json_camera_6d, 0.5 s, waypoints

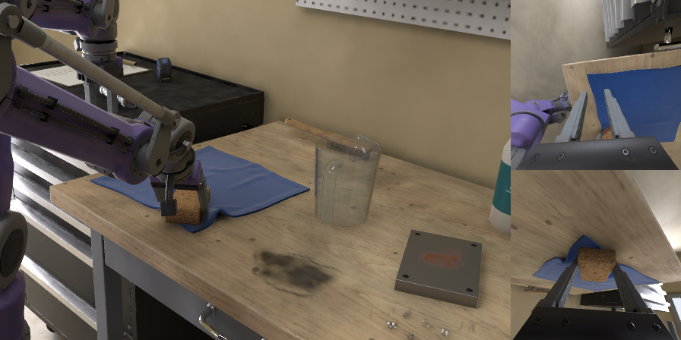R -127 66 1123, 3 50 86, -99 -7 8, 61. L -305 -88 1238, -4 93 38, 72 -23 65, 32. Camera 520, 4 -93 -38
{"right": {"position": [-0.127, 0.066, 1.123], "rotation": [-0.105, 0.860, -0.499, -0.994, -0.074, 0.080], "gripper": 0.061}, "left": {"position": [-0.305, -0.088, 1.238], "rotation": [-0.693, -0.298, 0.657, 0.720, -0.235, 0.653], "gripper": 0.032}}

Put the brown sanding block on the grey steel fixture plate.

{"right": {"position": [-0.130, 0.029, 1.100], "rotation": [-0.105, 0.860, -0.499, -0.994, -0.075, 0.080], "gripper": 0.055}, "left": {"position": [-0.305, -0.088, 1.238], "rotation": [-0.693, -0.298, 0.657, 0.720, -0.235, 0.653], "gripper": 0.032}}
